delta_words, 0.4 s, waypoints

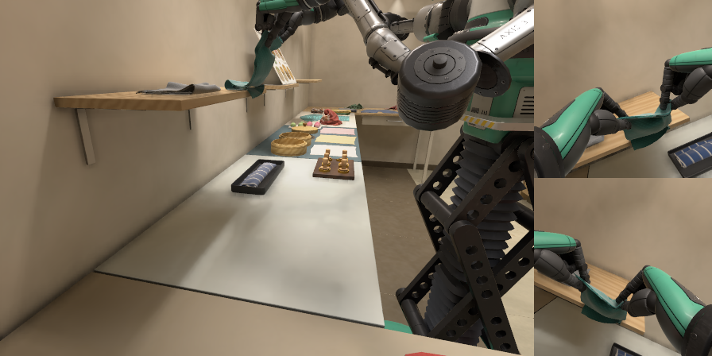R 22 -88 892, -47 84 -28, -88 -43 20, 0, tips 4 41 123, 18 44 123, 6 45 63, -10 43 56, -22 42 51. L -2 -84 805, -29 81 51, 86 45 -23, 0, tips 16 -40 126, 18 -54 126, 6 -45 62, -10 -43 56, -22 -41 51. Base. Camera 406, 0 33 94, 100 0 0

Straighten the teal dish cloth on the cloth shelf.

R left 21 up 33 away 6 tipnear 1t512515496i502491496m500500500r500500500l500500500 L left 22 up 37 away 3 tipnear 2 cw 2 tipright 1t501483495i501515495m500501501r499500501l501500501 B500500500
